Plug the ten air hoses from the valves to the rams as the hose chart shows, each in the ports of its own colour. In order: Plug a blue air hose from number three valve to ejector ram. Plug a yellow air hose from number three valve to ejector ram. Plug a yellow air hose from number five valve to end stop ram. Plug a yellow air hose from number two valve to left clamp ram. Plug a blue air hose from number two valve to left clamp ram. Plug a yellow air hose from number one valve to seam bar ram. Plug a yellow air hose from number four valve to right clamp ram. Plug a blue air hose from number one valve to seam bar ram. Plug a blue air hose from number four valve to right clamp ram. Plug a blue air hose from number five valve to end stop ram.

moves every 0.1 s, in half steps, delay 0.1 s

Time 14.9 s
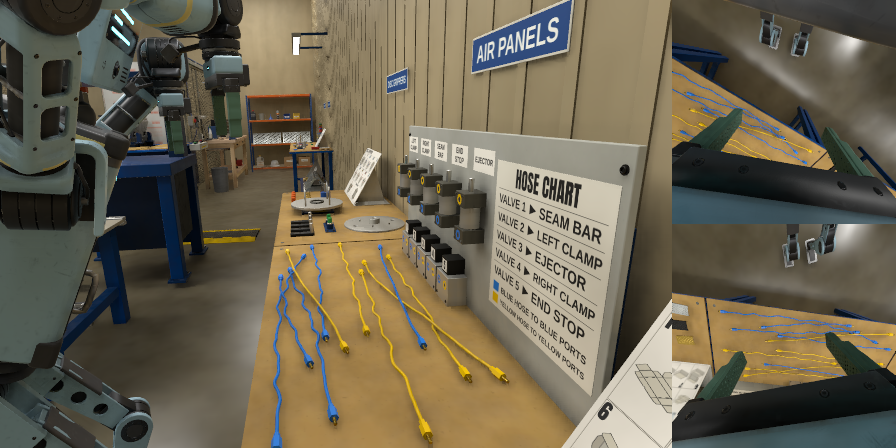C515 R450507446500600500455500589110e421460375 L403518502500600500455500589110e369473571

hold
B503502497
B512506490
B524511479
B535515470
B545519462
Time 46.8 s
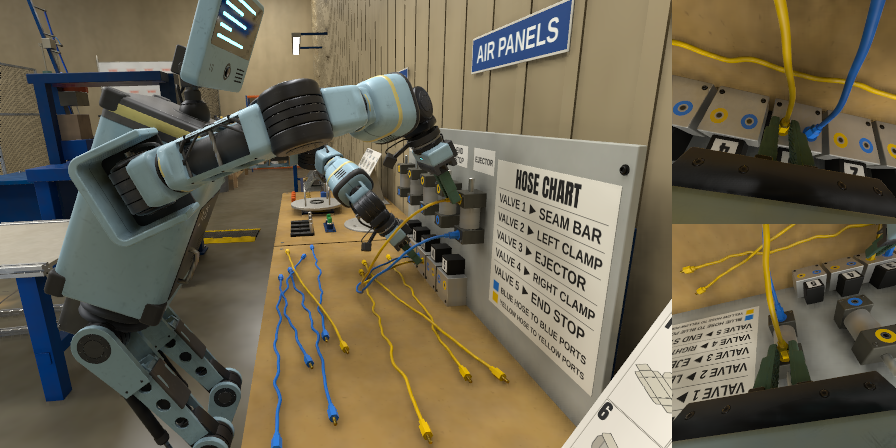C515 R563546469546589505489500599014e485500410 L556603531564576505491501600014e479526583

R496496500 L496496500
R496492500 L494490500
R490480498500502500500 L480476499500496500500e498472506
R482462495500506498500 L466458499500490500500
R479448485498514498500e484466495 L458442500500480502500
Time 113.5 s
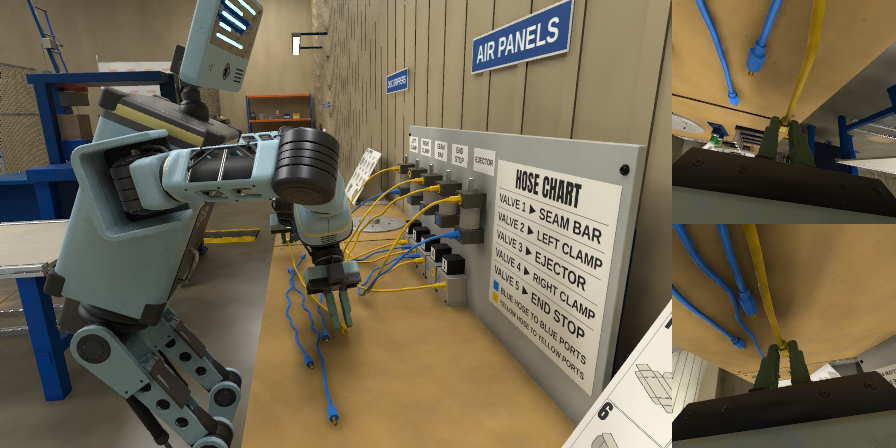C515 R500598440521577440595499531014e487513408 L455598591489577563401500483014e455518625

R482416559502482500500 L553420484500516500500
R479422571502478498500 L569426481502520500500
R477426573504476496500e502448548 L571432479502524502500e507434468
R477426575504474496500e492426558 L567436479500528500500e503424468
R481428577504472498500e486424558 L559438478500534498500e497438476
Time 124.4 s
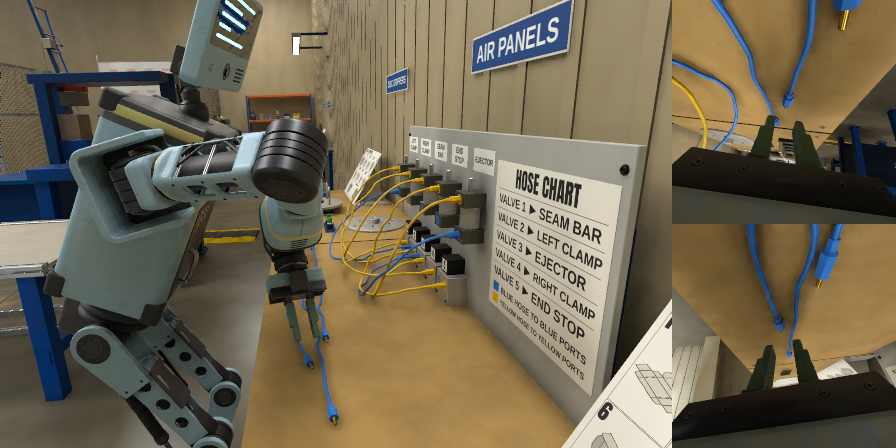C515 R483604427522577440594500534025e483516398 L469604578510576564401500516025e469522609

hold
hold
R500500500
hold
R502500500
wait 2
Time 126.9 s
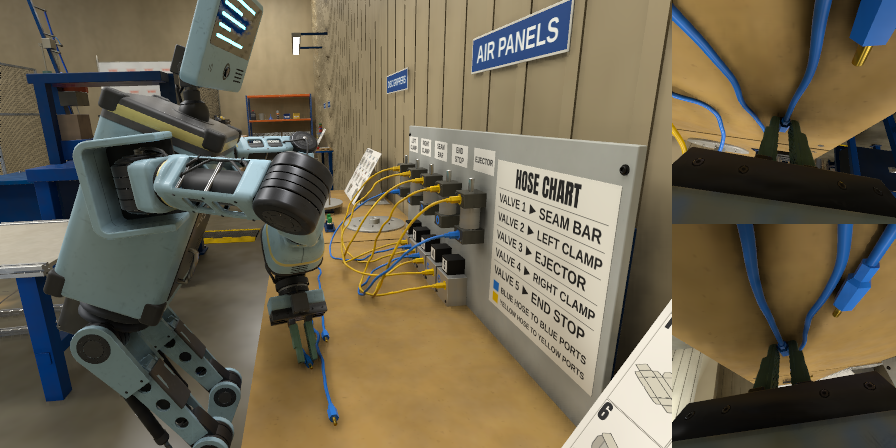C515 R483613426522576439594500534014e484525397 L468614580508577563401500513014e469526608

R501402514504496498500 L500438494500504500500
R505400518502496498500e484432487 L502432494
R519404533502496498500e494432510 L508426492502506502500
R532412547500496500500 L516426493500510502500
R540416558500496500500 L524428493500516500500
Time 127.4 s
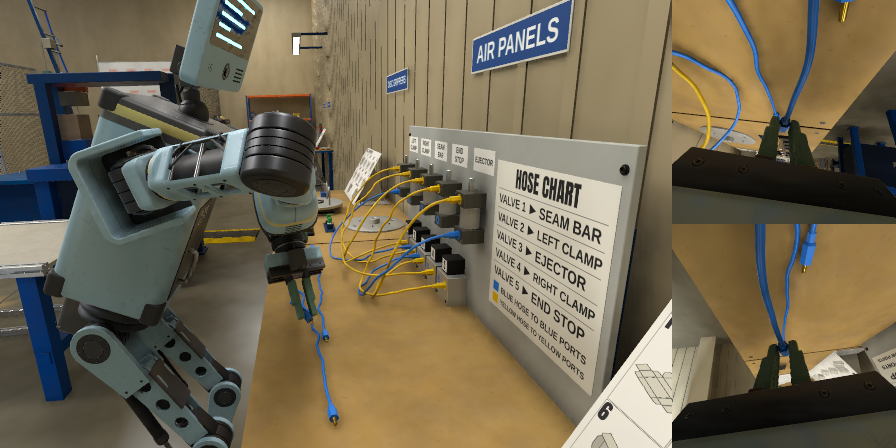C515 R486587432526578443593497538014e481508397 L470596578511577563402500518014e466513610

R540418562 L532430493500520500500
R542418562502498498500e500430546 L538434491500524500500
R542418562504496498500e492422550 L540438490500524500500
R542418564504494498500e490434546 L540444492502526500500
R540420564504494498500 L542450496500526498500
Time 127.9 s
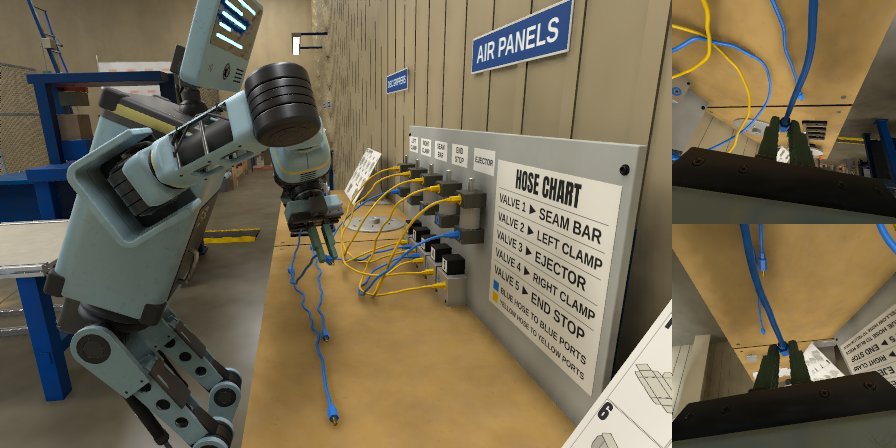C515 R497565449528578445591496541014e480491409 L479578576524577559407500537014e461501613

R539424570506490496500 L542458498500526498500
R539428578508486494500 L540464500500526500500
R535434585510480492500 L540470504500526500500e473480521
R531440589512476490500 L538474507500526500500e471482523
R523450587516472489500 L536480509500528500500
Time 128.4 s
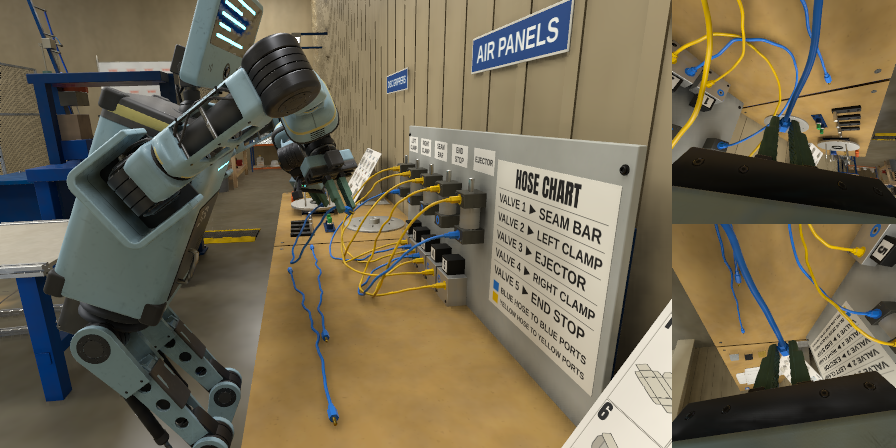C515 R506546470538581455585489552014e480483421 L490567576538577552419500559014e454495618

R517460583519468487500 L536486509500528500500
R509472578519468487500 L536492509500526498500
R503480574518468489500 L536496507500526498500
R501486570518468489500 L538504509500526500500
R503490566518468489500 L540514510500526500500
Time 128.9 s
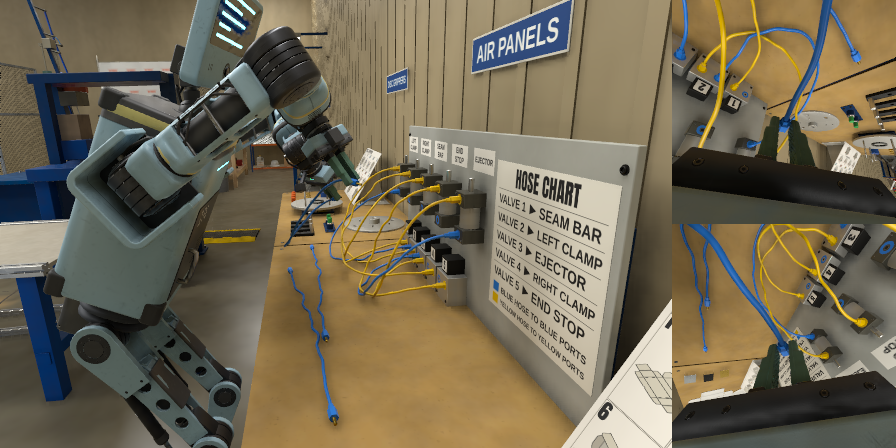C515 R509537492556581482564470570014e480481425 L500565578550577541437500577014e448497625

R508498564518468489500 L540524510498526500500
R516506561518468489500 L542534510498526500500
R522512553518468489500 L544544512500526500500
R530518547518468489500 L542552510500528500500
R537530539518468489500 L540558510500526500500e495550520
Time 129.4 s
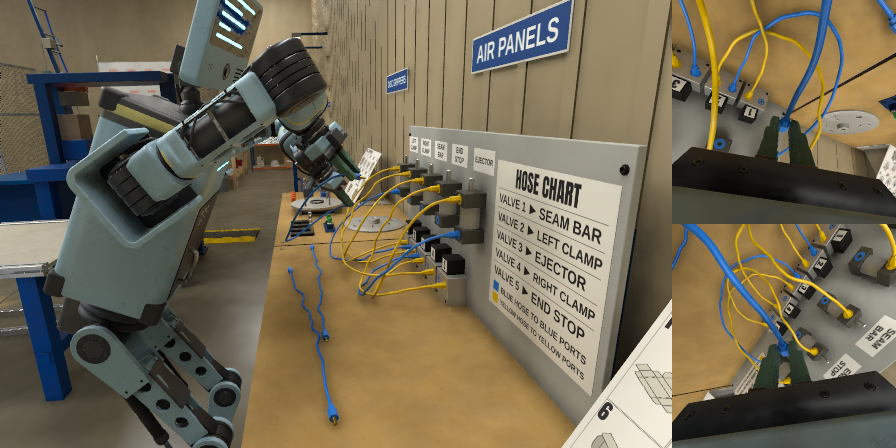C515 R513538508565574514538452579014e483488423 L511574581558577527457500590014e445505630

R543542532518468489500 L540562510500524500500
R553554526518468489500 L540564508500522500500
R561560520520468489500e509544476 L540564506498522498500e504542506
R567564521520468489500e513578464 L540562506498522498500e504550504
R569562525518470489500 L540558508500520500500e506542502
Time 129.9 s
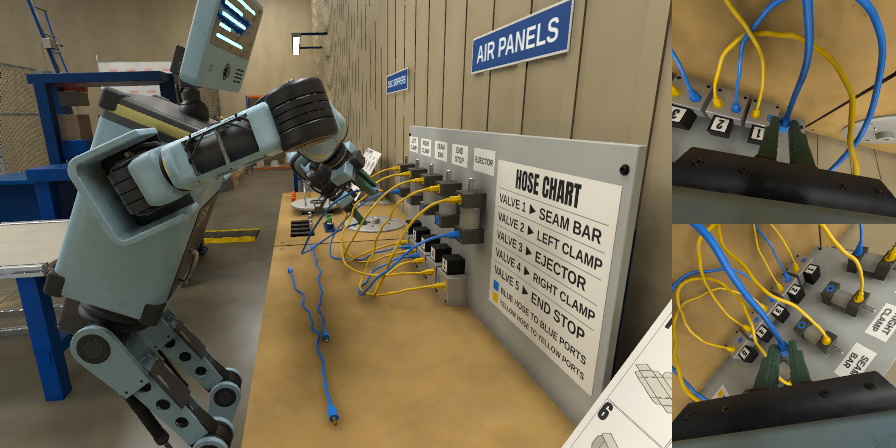C515 R527550516564562545508436576014e488504415 L522590583563577514478500598014e446517632

R571566539512478492500 L546556508500516502500e516532493
R566550559508484494500 L556542506498512500500e523518485
R546536564504492496500 L544528506498508500500e523510483
R526522557502498498500 L530514503500504498500
R512514541 L522506501
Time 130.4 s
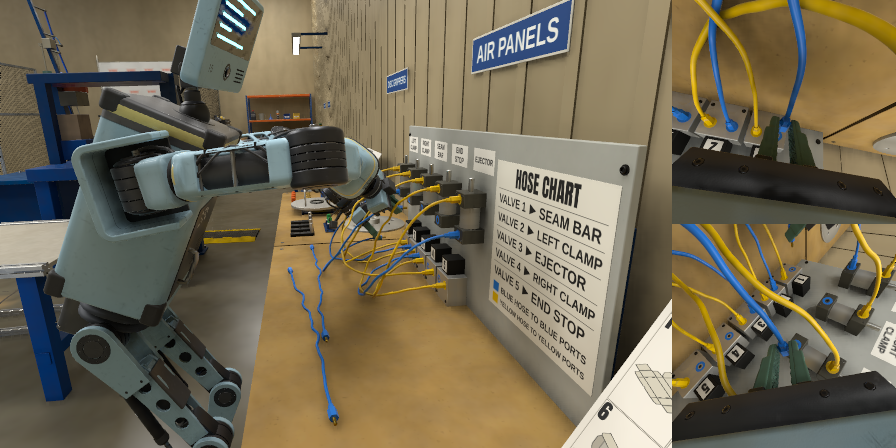C515 R542564530559554560493430571014e493518424 L535602585563577506490500600014e451523629

R507508524 L522506501
R505506516 L518506503
R504504512 L512504500
R502502506 L506502500
hold
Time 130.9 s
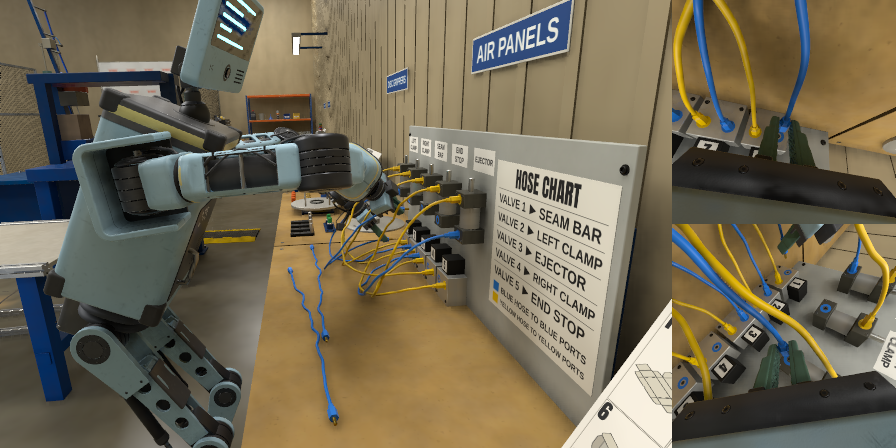C515 R544565535559554560493430571014e494520429 L539603585564577506490500600014e454524627

hold
hold
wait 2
R514500503 L512500500
R526500505 L526498503500502502500
R532500505502498500500 L532500501
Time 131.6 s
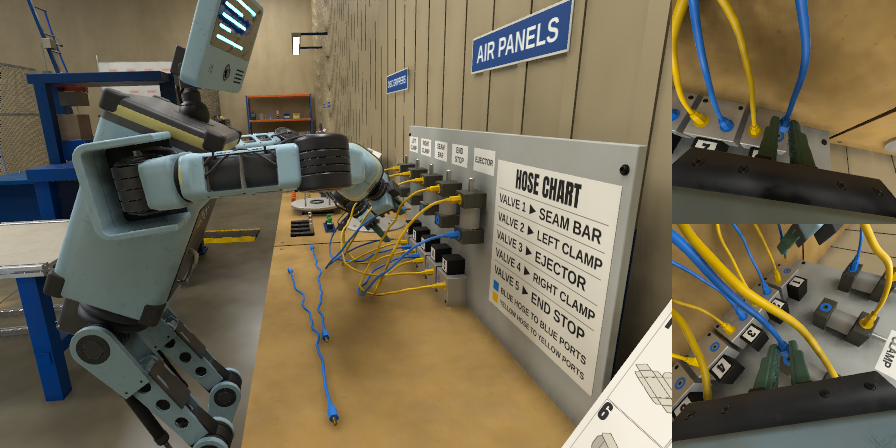C515 R546566536559554560493429571014e494520430 L542603586564577506491500600014e455523626

R532500503e500492512 L532498501
R526502501 L526500501
R520498501 L522498501
R516504501 L516502503
R514500501 L516498503
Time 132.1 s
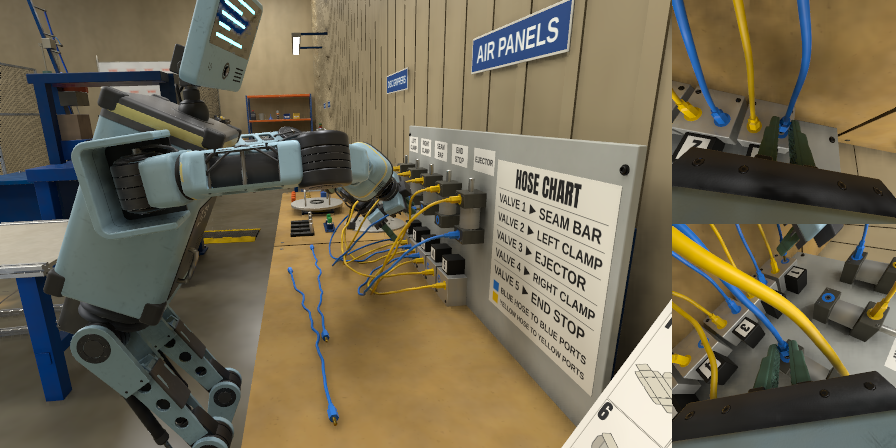C515 R553566536558554561493429570014e494519433 L549603586563577506491500600014e458523622

R508500500 L510500500
hold
hold
hold
hold
R510500500 L512500502
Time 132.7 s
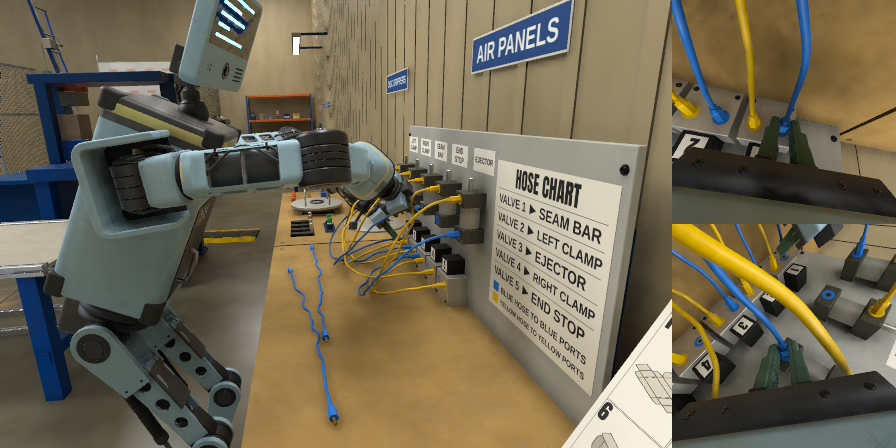C515 R554566536558554561492429570014e494519433 L549603586563577505491500600014e459523621

R518498501 L518500503
R522498501 L520500503
R522500501 L522500503
R522500503 L524500503
R522500503 L520500503
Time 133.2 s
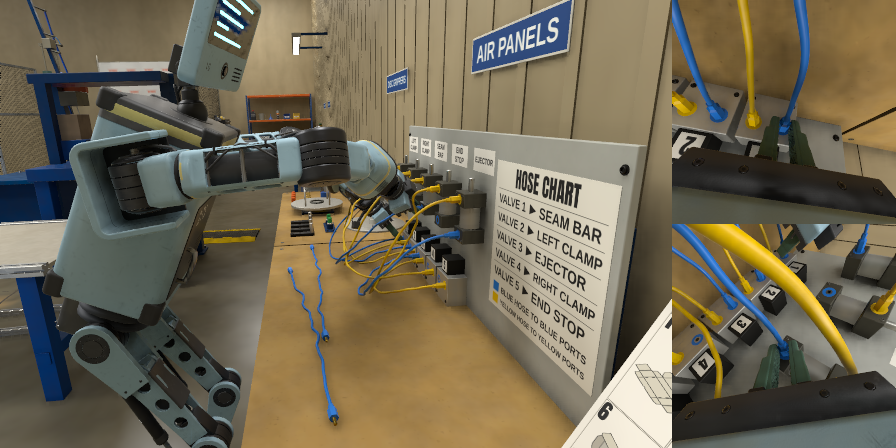C515 R556566537558554561493429570014e494518435 L552603587562578505491500600014e461523620

R518500503 L518500503
hold
hold
hold
R506500502 L508498500
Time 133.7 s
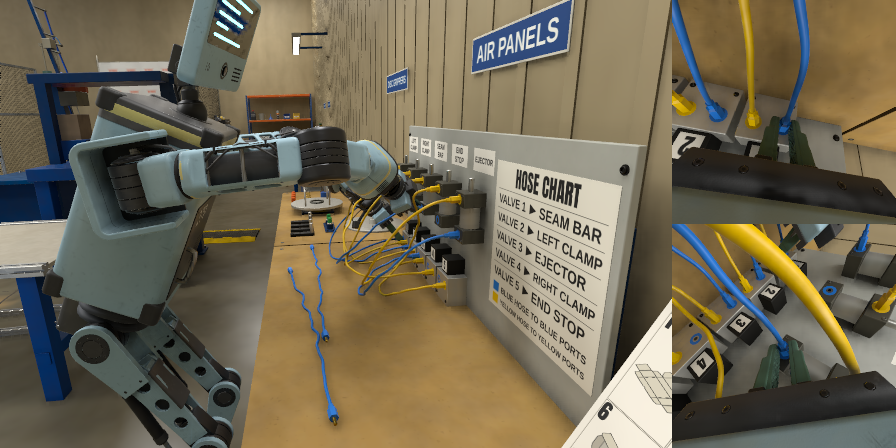C515 R556566537558554561493429570014e494518435 L552603587562578506491500600014e461523619

R500500502 L500498500
R498500502500500498500 L498498498
hold
hold
hold
R496500500
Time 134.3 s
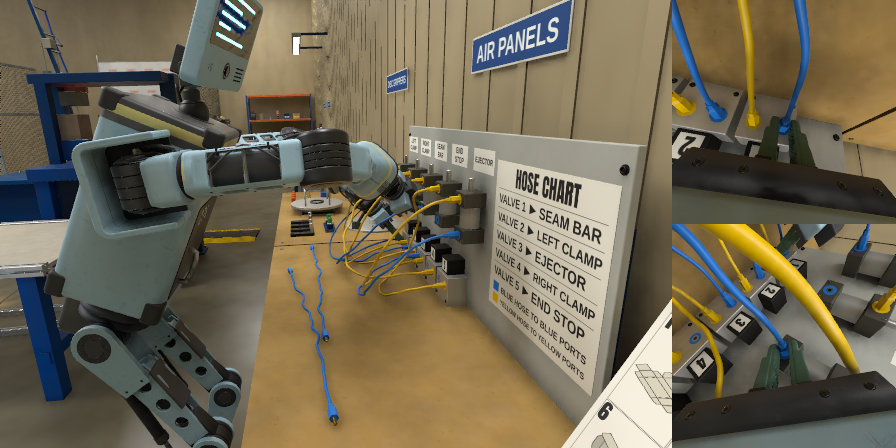C515 R556566537559554561492429570014e494518434 L552603587563577506491500600014e460523620

R494500502
hold
hold
R494500502500498500514 L500498500500502500514
R496500502500498500511 L500498500500502500511
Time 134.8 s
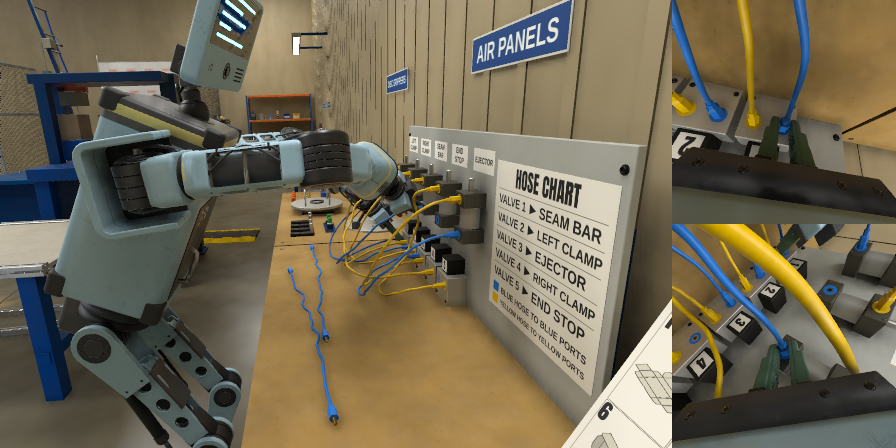C515 R556566537559554560492429570014e494519434 L552603587563577506491500600015e460523620

R494498500 L498498502
R490496496500500502500 L494494502
R479486483500502502500 L480478501500496500500
R465470469498504502500 L462458499500492498500
R453450468496504502500 L450436496500492498500
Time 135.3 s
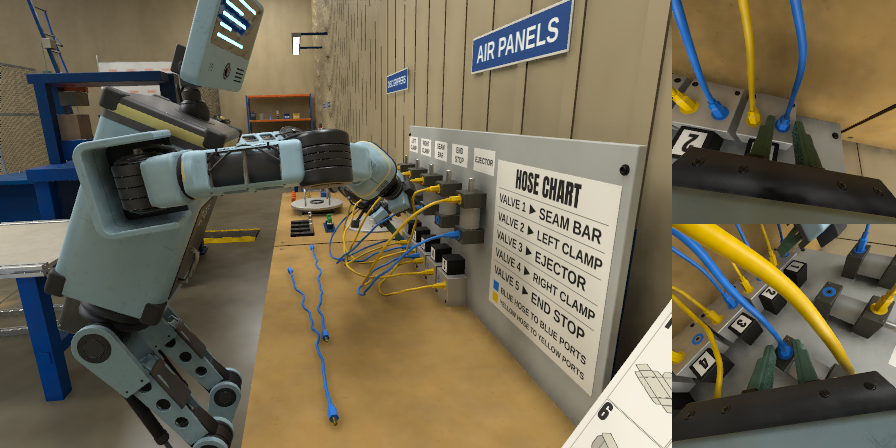C515 R554564534559554560493429570025e494517430 L549600587563577506490500599025e457521623

R441434476496504504500e485442467 L440422496500494500500e461450531
R437426486498504502500e483440475 L436412496500496502500e455448532
R434424488498506502500e491468486 L434410496500496502500e451454530
R439430468494512506500e477442475 L436410496e469474515
R448446440490518508500e467426467 L436416494500498500500e451466526
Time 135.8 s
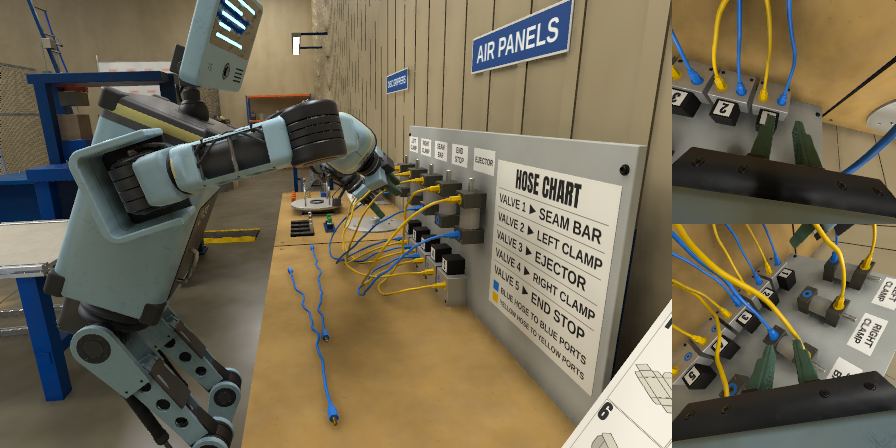C515 R537546529561557555498431573025e490503422 L532578585563577510485500599025e444510632

R459454416488522510500e464436455 L434414494500498500500e449458520
R466472401486526511500e466460447 L432416491500494502500
R474476395486530511500e464462449 L431416485500488502500e463478515
R476486391486530511500e464468451 L427426483500482502500e476488509
R478492389484530511500e462476449 L425442479500474500500e494476496
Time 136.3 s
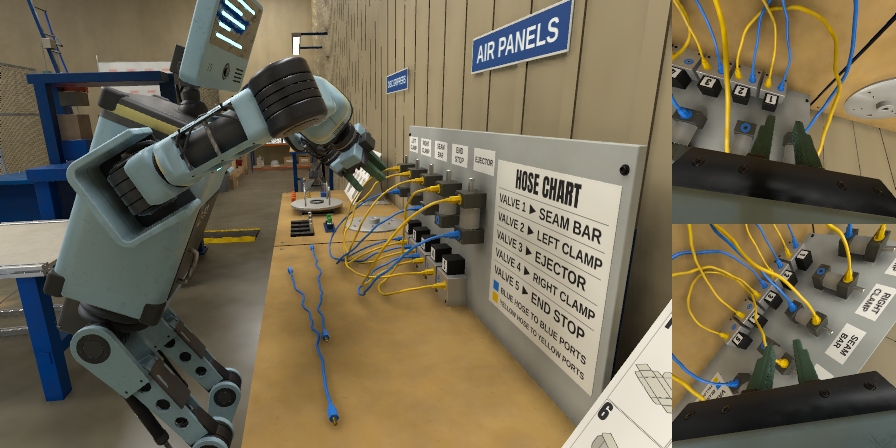C515 R528536504566567533521441578025e480490408 L514555582562577513479500598025e433502636

R478496387483530513500e464482451 L427458473500468500500e511460476
R478506387483532513500e466488453 L435480470502464502500
R478512389486532511500e468496455 L447496470502460502500
R478526393486530511500e472504457 L455512470500460502500
R476534395484530511500e480520455 L459522472500462500500
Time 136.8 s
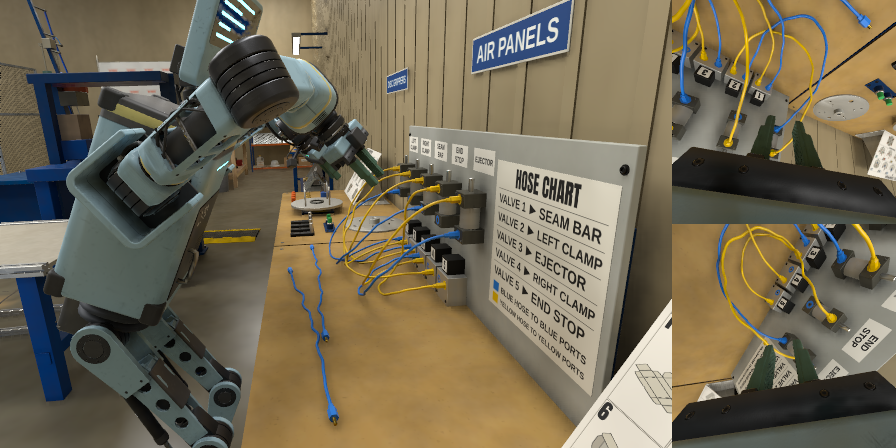C515 R522536475564577505548455575025e471489395 L497548575555577532449500586025e441492627

R474542399486528511500e486536455 L459528472500462500500
R476550401486528511500 L459534474500460502500e554480436
R476556405486526511500 L463536473500462502500e553484434
R471562411488524510500 L465542475500462500500e552496436
R471568417490524510500 L465546475500462500500
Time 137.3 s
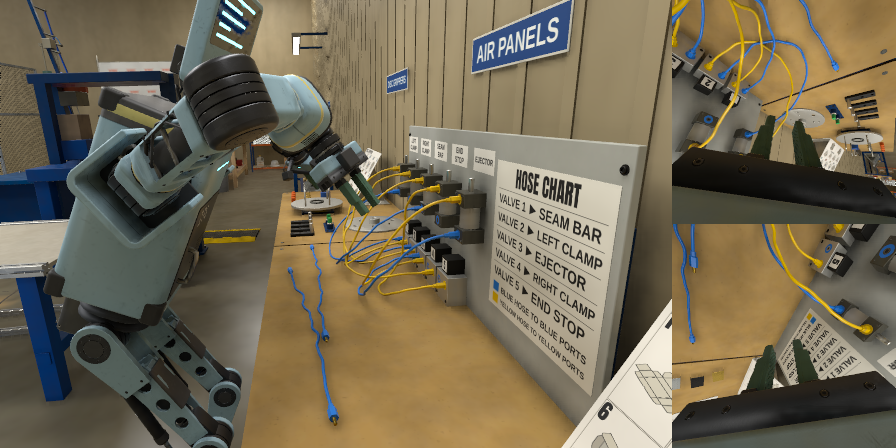C515 R515549448555581480569470565025e466498383 L486556568540577550423500563025e456488610

R473572421488522510500 L465550475500462500500
R473572423488522508500 L467552473500462500500e548518436
R473574425490522508500 L467558475500462500500e542516436
R473574425490522508500 L467562475500462500500
R473572425488522508500 L467564477500462502500
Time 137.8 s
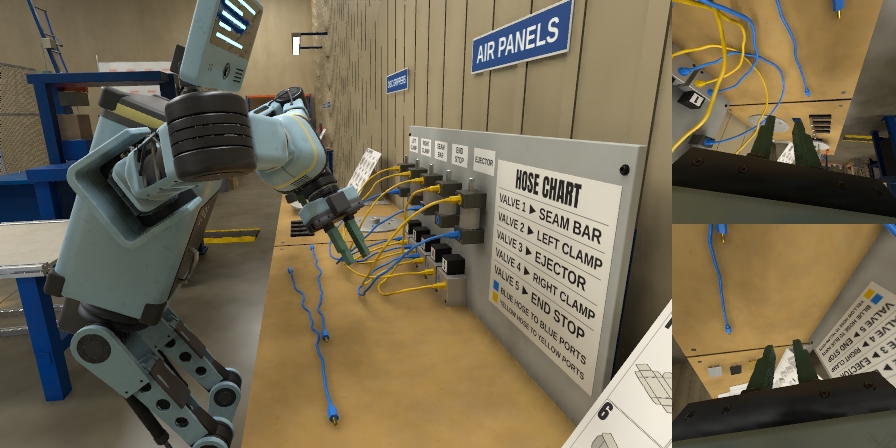C515 R508569427542582462583481552025e461509375 L477571561520576561405500532025e469494594

R475572425490520508500 L469566477500462500500
R477574423490520510500 L469568475500462500500
R475574421490522508500 L467568471498462500500
R473572425490522508500 L467568471498462500500
R473568429490520508500e479538481 L467566475500462500500e517552467
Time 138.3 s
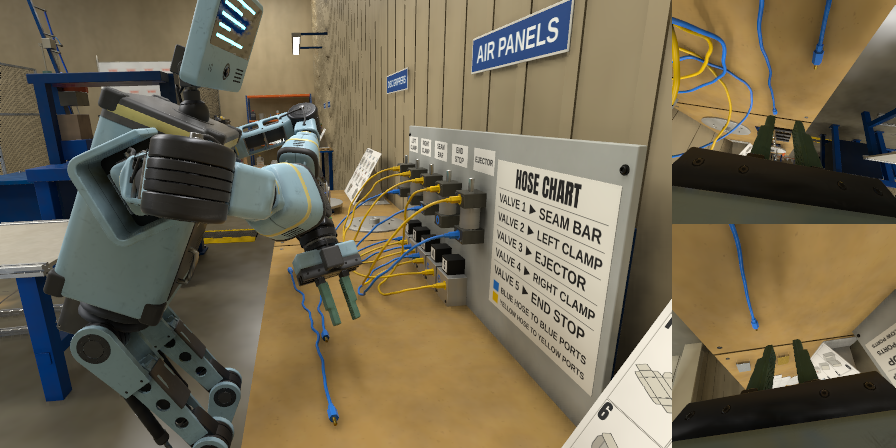C515 R501589406527580447593492535025e455520369 L468589554497577564400500496025e477509583

R472566435490518508500e479544485 L469564477500464500500
R476556441492516506500e478538487 L475554477500470500500
R482544451494514504500e486522493 L481542481500478500500
R491526474496508502500 L488524490498488500500
R496508492 L496508498498496500500
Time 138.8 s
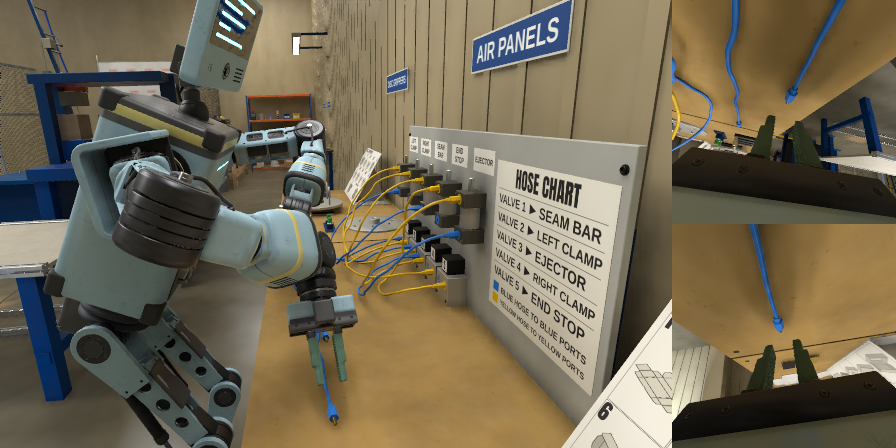C515 R495604390514577437598500521025e451527366 L461603548480576562405500469025e480519578

hold
hold
R504520498500502500500 L500520498500512500500
R506538496500504500500 L502538498500520500500
R504542498500504502500e514520507 L502544500500514500500
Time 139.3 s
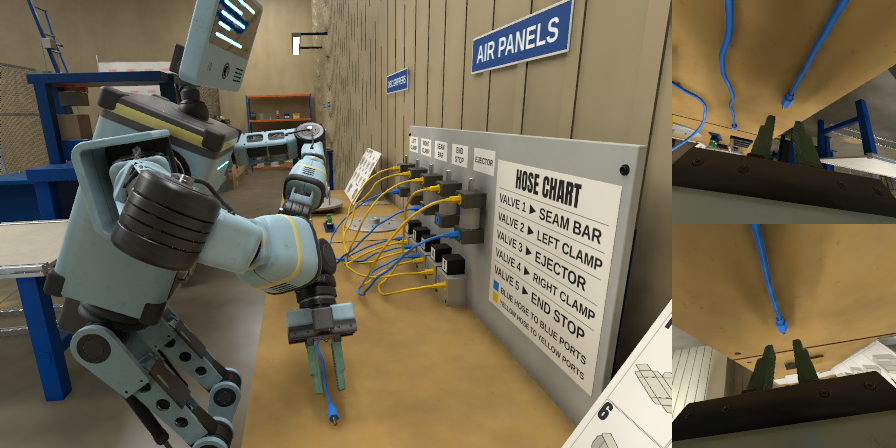C515 R495607389513577437598500520025e453528367 L461607547483576562404499474025e480522576

R502536500e508522504 L502538500
R500524500e506514504 L500526502
R500512500e504504502 L500514502
R498506500
R500502500
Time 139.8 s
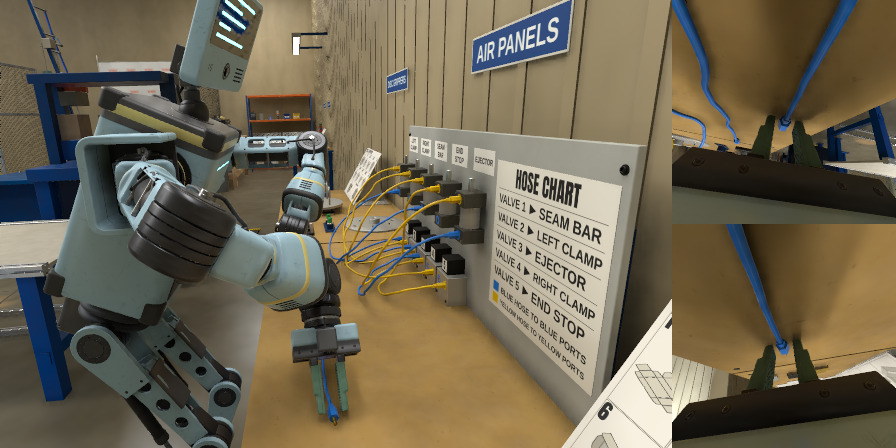C515 R495614389511577437598501518025e454532368 L461614548485576563403500477025e481527575

hold
R500500500500500500475 L500500500500500500475
hold
hold
hold
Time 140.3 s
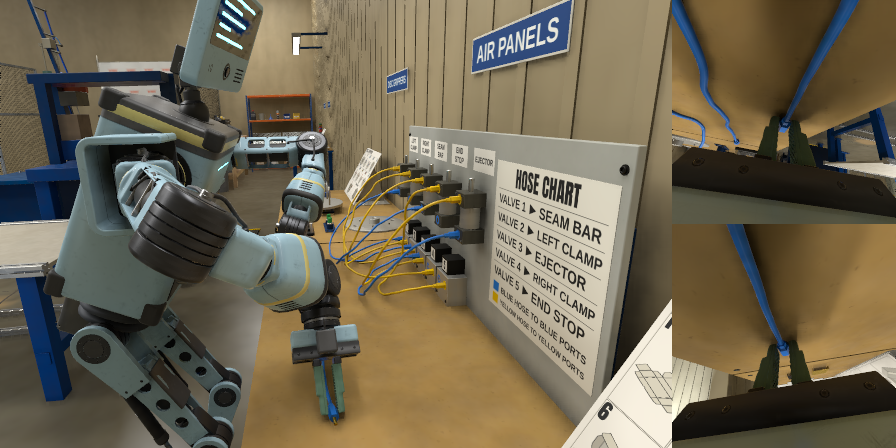C515 R495614389511577437598501519014e454532368 L461614548485576563403500477014e481526575

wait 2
R504466512502494498500 L502474496498506498500
R507430526502486498500 L506448492496512494500
R514412541504478498500 L518434501494516492500
R522412551504472496500 L532432513492520492500
R530410559504468496500 L541434522492524490500
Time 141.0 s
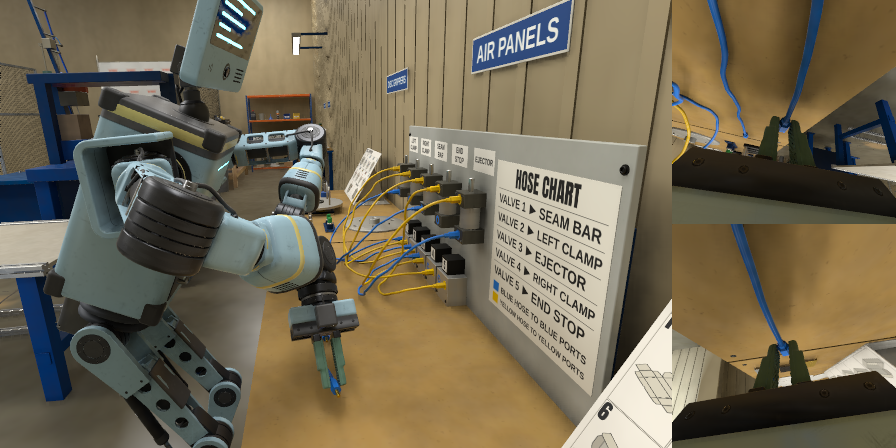C515 R498599396521578441595498531014e451527366 L464603548495579561401504487014e479515578

R530410561504466496500e510466508 L543438524492526488500
R528410561504466496500 L543438526492526488500
R528410563506466496500 L543436526492526490500
R528414563506468496500 L543438528492526490500
R530414563506466496500 L545438530492526488500
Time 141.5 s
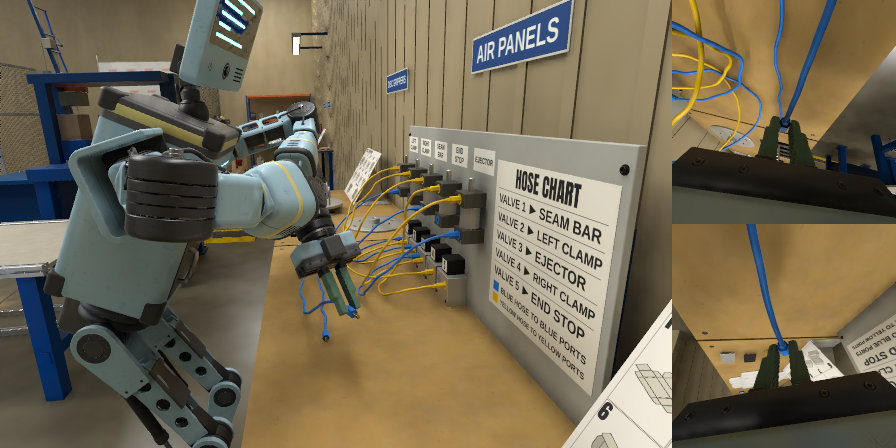C515 R505575413540579454581493559014e454518368 L476586554517583553401514510014e471499593

R528414565504466496500 L545438528492526488500e452452564
R521416571504466496500 L545440526492526488500e448458564
R517424581506464496500e521456523 L543442526492524488500
R513432589506464496500e525456527 L541446528490524490500
R506440594506466494500e531456537 L543448528490526488500
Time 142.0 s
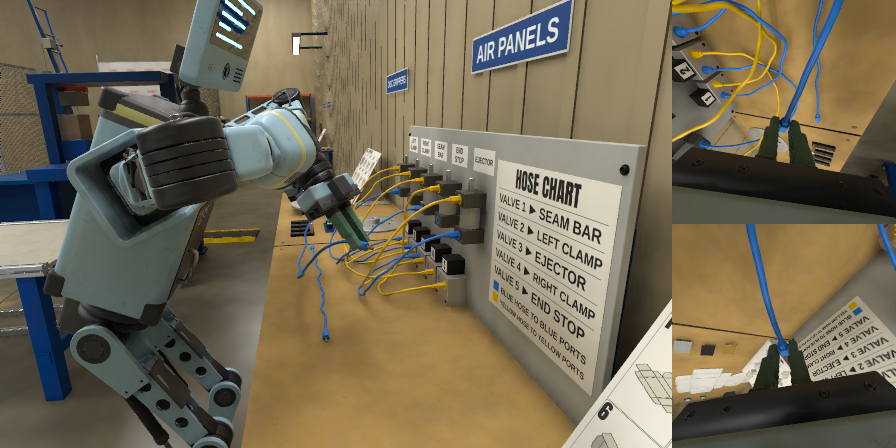C515 R511553432555579474557487581014e459508374 L488569562538583540409526532014e457490611

R502448600506466494500 L543450530492526488500e441512576
R498456606506466496500 L541456530492526488500e443532576
R496468608506468498500 L539466529492526490500
R492474612506468496500 L539472529492526488500
R488480614506470496500 L539478525490526488500
